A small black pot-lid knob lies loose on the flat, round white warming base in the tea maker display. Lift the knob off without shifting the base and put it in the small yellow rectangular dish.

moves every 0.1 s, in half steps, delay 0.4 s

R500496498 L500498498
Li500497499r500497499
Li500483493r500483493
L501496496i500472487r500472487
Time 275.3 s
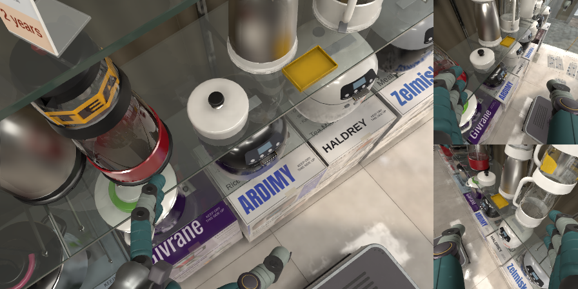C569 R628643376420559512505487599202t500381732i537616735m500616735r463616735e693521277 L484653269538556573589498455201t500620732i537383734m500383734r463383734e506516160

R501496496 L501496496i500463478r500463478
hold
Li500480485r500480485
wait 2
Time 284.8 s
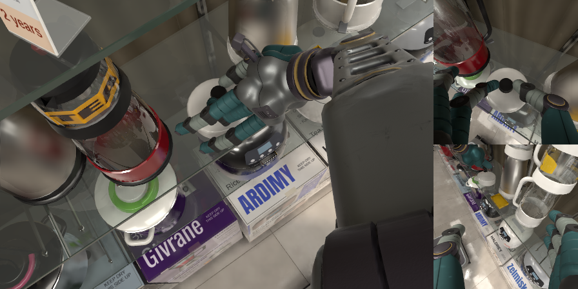C569 R628643376420559512505487599202t500381732i537616735m500616735r463616735e693521277 L488678347436570531546503589031t500532732i537376732m500472734r463376732e522540240

L565492522495524505500
L574496525495530505500
L580498526493534505500
L586498529493534505500
L591502533494528503500
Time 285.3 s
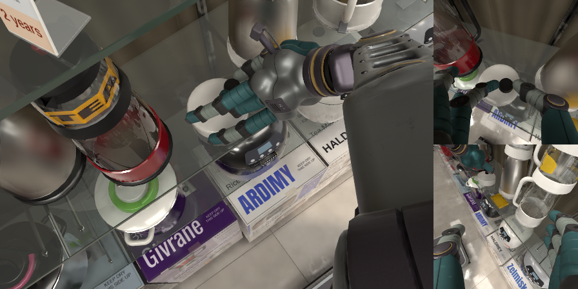C569 R629643376420559512505487599202t500381732i537616735m500616735r463616735e693521277 L500677352438570537558508581031t500532732i537376732m500472734r463376732e525539241

L591510535498518502500
L587516535500508500500
L579522534
L567526532
L556534527
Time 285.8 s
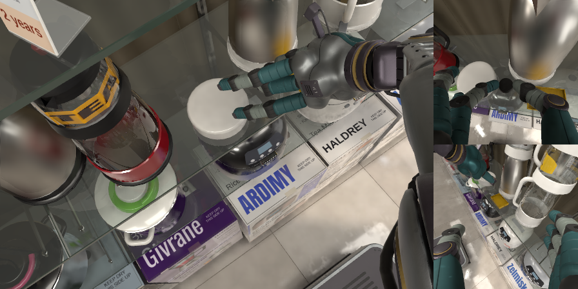C569 R629643376420559512505487599202t500381732i537616735m500616735r463616735e693520277 L524678362447569548576515563031t500532732i537376732m500472734r463376732e533540246

L539538521
L524542515
L511540511
R498496496 L505534505
L502528500
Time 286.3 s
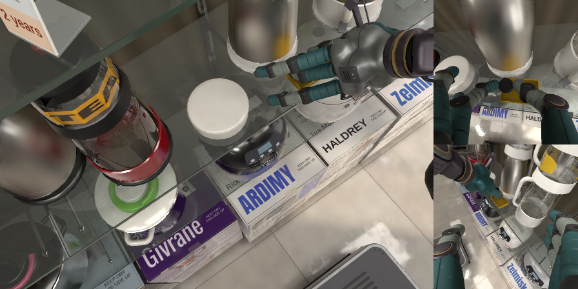C569 R629643376420559512506487599202t500381732i537616735m500616735r463616735e693520276 L541687371446570547576516563031t500532732i537376732m500472734r463376732e543550258

L500520498
L499510496
hold
L498496496
R499496496 L498496498500502500500
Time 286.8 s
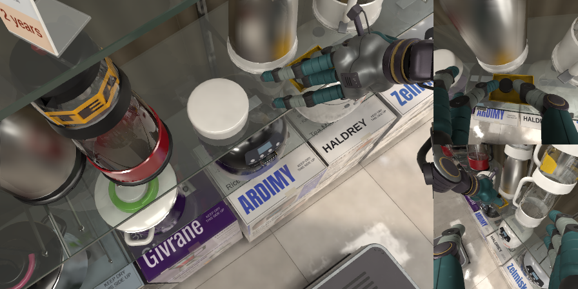C569 R628643376420559512505487599202t500381732i537616735m500616735r463616735e693520276 L543697373447570548577515563031t500532732i537376732m500472734r463376732e546557263

hold
hold
Lt500493498m500511497
Lt500501500m500501500
Lm500499500
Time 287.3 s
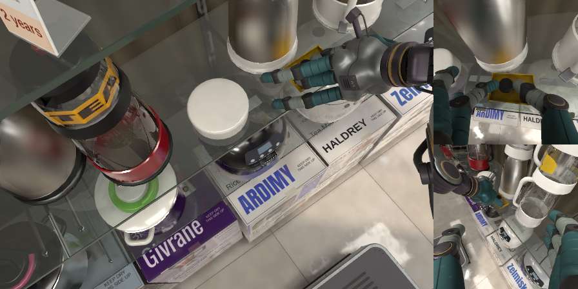C569 R628643376420559512505487599202t500381732i537616735m500616735r463616735e693520277 L543698373447569549577515562031t500532732i537376732m500472734r463376732e545557263

L499496496t500502500m500499500
Lt500502500m500498500
Lt500503500m500498500
Lt500507500i500483492m500492500r500483492
Lt500505500i500478488m500494500r500473485
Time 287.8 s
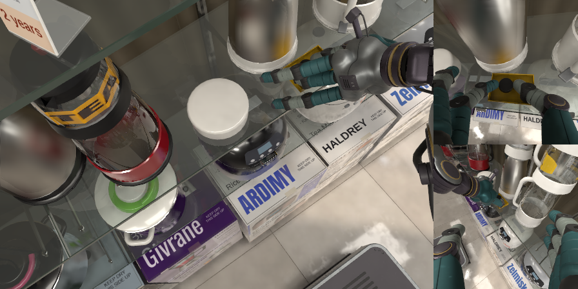C569 R628643376420559512505487599202t500381732i537616735m500616735r463616735e693520277 L543698373447570549577515562035t500534732i537376732m500470735r463376732e545557263

Li500478487r500474485
Li500479486r500479485
L499490496i500484489r500486489
L501478494i500487490r500490491
L505466489i500492493r500494495
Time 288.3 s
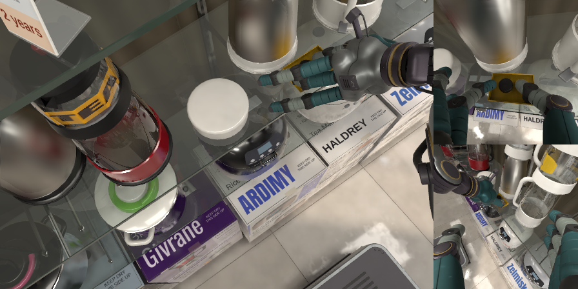C569 R628643376420559512505487599202t500381732i537616735m500616735r463616735e693520277 L543698373447570549577515562048t500540732i537357722m500463735r463352720e545557263

L508458485
L513450476t500505500m500495500
L520446467502498498500t500510500m500489500e497468476
L530446454504498498500t500515500m500485500e498464472
L537448443504500498500t500518500m500483500
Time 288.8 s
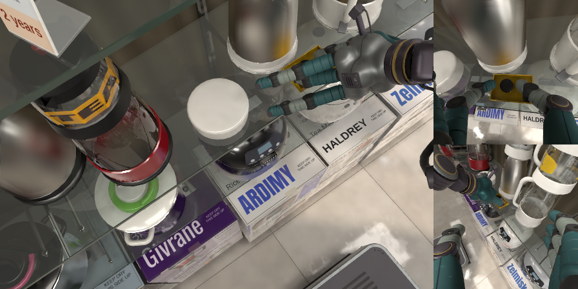C569 R628643376420559512505487599202t500381732i537616735m500616735r463616735e693520277 L544692371448569549577515561048t500540732i537337707m500463735r463336707e545553260

L544450434506500497500t500519500m500482500
L549458427506498497500t500519500m500482500
L548466429504498498500t500517500m500484500
L542474436504498498500m500490499
L533480445502498498500
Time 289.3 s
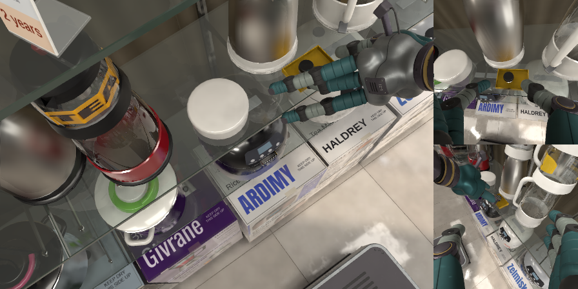C569 R628643376420559512505487599202t500381732i537616735m500616735r463616735e693521277 L553678359450569553578510561087t500559732i537336707m500443735r463336707e545540250

L527486456500498498500
L519490471
hold
L501498494
hold
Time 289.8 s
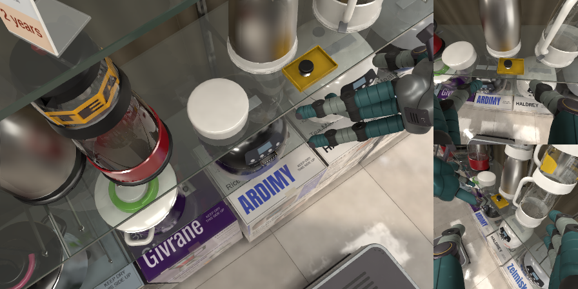C569 R628643376420559512505487599202t500381732i537616735m500616735r463616735e693521277 L564672344452567556579505562119t500575732i537336707m500428734r463336707e548531243

hold
hold
hold
hold
hold
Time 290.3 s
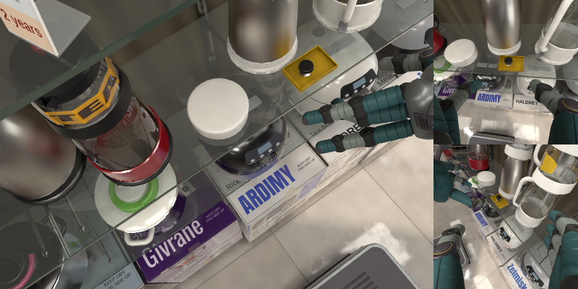C569 R628643376420559512505487599202t500381732i537616735m500616735r463616735e693521277 L565672342451568555578505562119t500575732i537336707m500427734r463336707e549531243

hold
hold
hold
hold
hold
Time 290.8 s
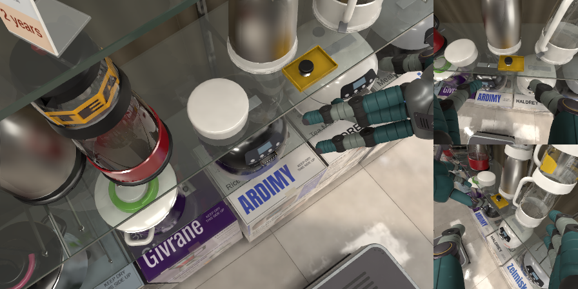C569 R628643376420559512505487599202t500381732i537616735m500616735r463616735e693521277 L565672342451568555578506562119t500575732i537336707m500427734r463336707e549531243

hold
hold
hold
hold
hold
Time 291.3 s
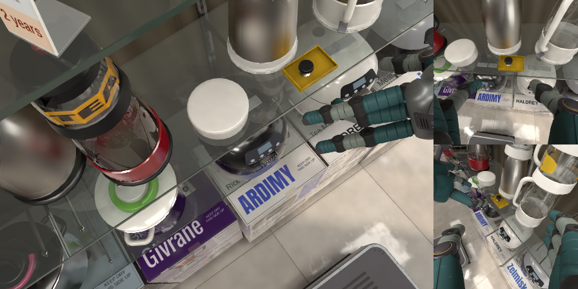C569 R628643376420559512505487599202t500381732i537616735m500616735r463616735e693521277 L565672342451568555578506562119t500575732i537336707m500427734r463336707e549531243

hold
hold
hold
hold
hold
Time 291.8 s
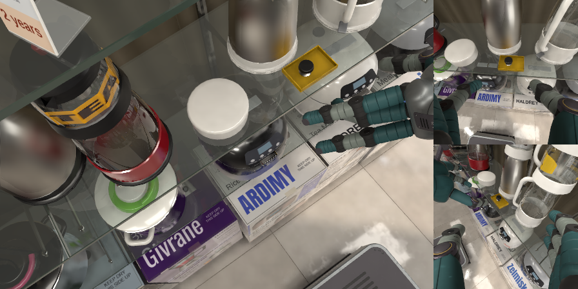C569 R628643376420559512505487599202t500381732i537616735m500616735r463616735e693521277 L565672342451568555578506562119t500575732i537336707m500427734r463336707e549531243

done
